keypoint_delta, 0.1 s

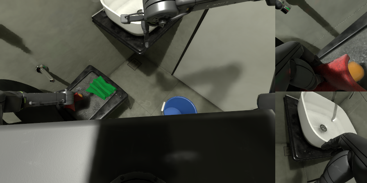R 29 338 363, 0 100 0, -6 0 100, 81, tips 13 -10 103, 18 89 104, 3 89 105, -11 90 102, -24 88 86. L -440 769 261, 1 100 0, 86 -1 -52, 0, tips 5 -40 101, 18 -40 104, 3 -52 105, -12 -44 104, -24 -43 92. Camera 1282, 0 93 37, 100 0 0

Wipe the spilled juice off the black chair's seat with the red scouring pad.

R500500500 L500529506t513472482i497517490m500511495r501503499l501500500
